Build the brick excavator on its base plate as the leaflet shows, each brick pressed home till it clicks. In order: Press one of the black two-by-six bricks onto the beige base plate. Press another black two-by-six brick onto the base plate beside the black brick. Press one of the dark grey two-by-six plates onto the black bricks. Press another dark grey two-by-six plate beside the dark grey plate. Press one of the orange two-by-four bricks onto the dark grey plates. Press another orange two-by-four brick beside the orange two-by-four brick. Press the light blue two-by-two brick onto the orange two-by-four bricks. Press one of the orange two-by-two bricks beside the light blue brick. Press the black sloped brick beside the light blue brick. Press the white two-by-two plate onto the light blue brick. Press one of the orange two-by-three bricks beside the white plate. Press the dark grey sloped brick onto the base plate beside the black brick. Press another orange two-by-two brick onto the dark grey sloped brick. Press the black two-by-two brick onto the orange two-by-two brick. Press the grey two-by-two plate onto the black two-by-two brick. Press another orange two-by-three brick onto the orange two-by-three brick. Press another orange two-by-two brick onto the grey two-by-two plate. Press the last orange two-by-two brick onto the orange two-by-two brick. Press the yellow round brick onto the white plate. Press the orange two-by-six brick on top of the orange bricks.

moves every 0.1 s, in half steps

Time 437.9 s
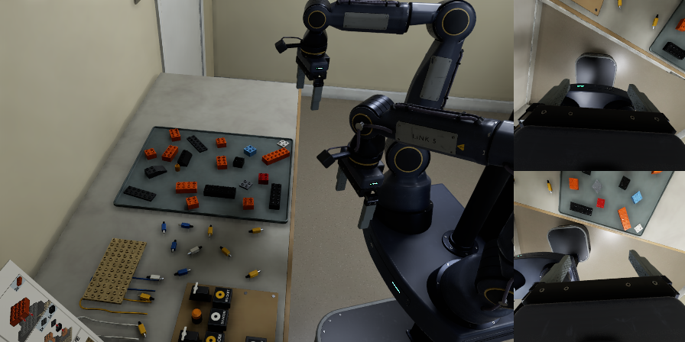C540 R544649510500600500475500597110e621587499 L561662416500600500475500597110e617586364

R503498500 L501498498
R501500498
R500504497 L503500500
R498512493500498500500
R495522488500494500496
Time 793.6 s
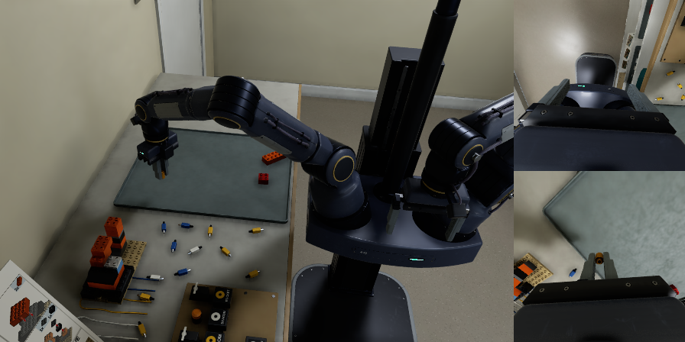C540 R441703485501600500559499581014e496613441 L593662398500600500401500513110e662586430

R484472404
R482472402
R484472404
R484474406e522502461
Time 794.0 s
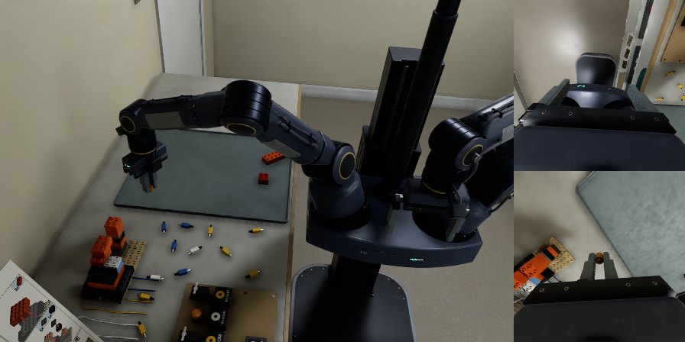C540 R437698464501600500559499581014e502611433 L593662398500600500401500513110e662586430

R484474406
R484474404
R483474401
R483476398
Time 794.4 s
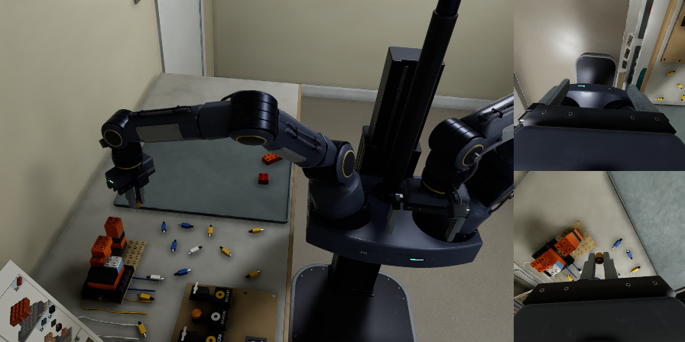C540 R433693446501600501559499581014e506612425 L593662398500600500401500513110e662586430

R485484399e507522464
R485494402
R485500402
R485500402
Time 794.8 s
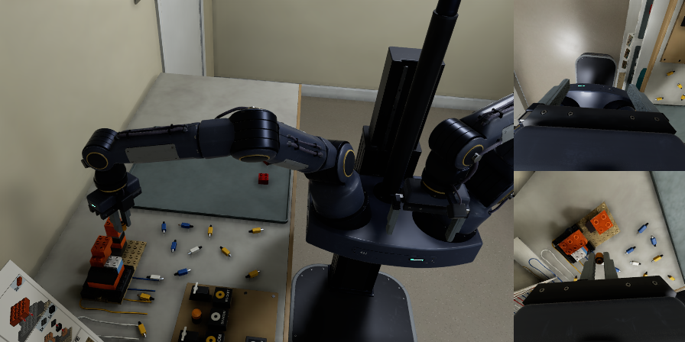C540 R429692421501600501559499581014e506617418 L593662398500600500401500513110e662586430

R484506409
R486514426
R491528454
R497538479
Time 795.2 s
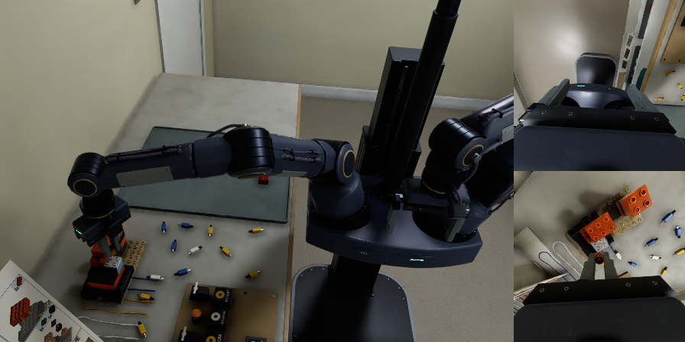C540 R427695408501600501559499581014e504624414 L593662398500600500401500513110e662586430

R501532496e499520486
R503518500
R503508500
R500502503
